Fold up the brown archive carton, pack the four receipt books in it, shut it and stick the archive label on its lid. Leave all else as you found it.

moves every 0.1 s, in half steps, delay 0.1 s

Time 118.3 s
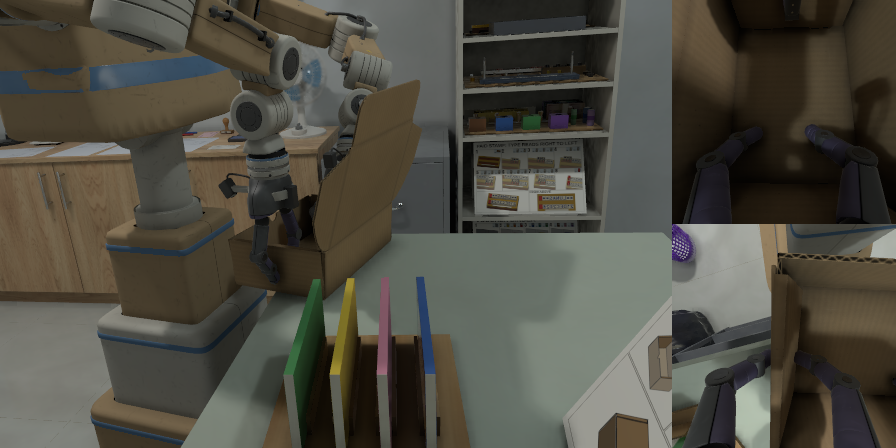C519 R474586440499600500547500588019t500483645i500518645e454491398 L496590477479588457410500544049t500532646i500467646e508509558

Rt500511496i500490498
Rt500512496i500489497 Lt500501502i500486502
R500506500t500513495i500488496
R499510497t500514495i500487496
R499514494t500515494i500486495
R499516494i500485495
R498516496i500481493 Lt500502501i500487502
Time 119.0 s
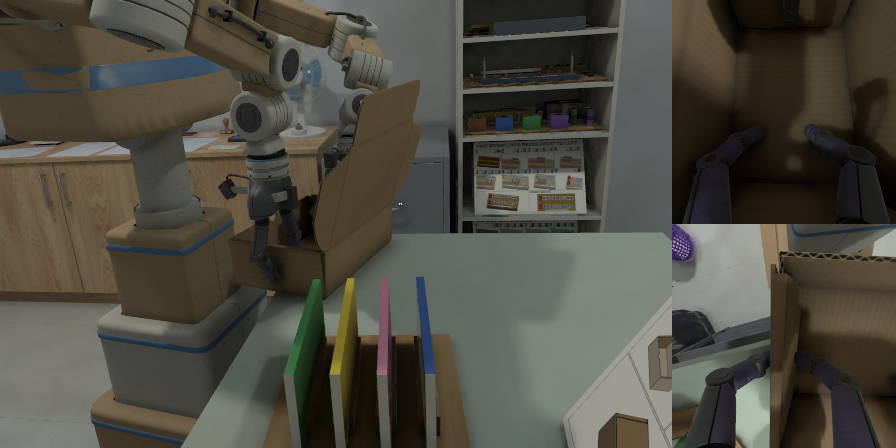C519 R473587440500600500547500588017t500484644i500517644e454491398 L495590477478588457410500544048t500532647i500467647e508509558

L499518502t500502500
R499514497497500501500t500515494i500479492 L498496496
L494466487501500498500i500488502
R498514496t500517493i500477491 L488434478487502506500
L477414476473504513500t500499500i500507499
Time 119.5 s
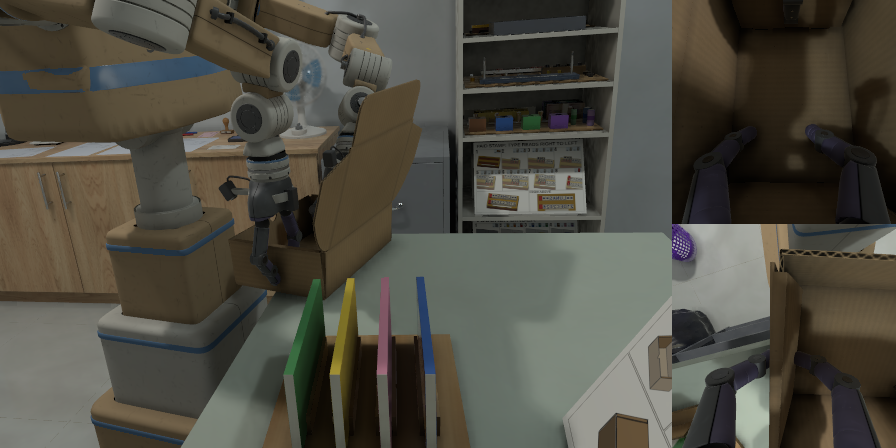C519 R474587440500600500546500589016t500484644i500517643e454492398 L495588476479588457410500544059t500533647i500457649e509508557

Rt500518492i500476490 L472412473462504519500t500499499i500511498e508496548
Rt500519492i500475490 L472420470461506520500i500511498
Ri500474489 L481448478473504513500
Rt500520491i500473489
hold
